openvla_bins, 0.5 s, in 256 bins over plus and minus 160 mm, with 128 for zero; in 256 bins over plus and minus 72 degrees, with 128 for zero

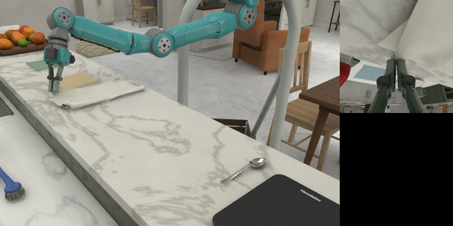R -391 -84 1045, -8 100 -5, 99 7 -15, 2. Camera 1479, 0 -90 -44

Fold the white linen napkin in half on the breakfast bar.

124 143 138 128 128 128 3
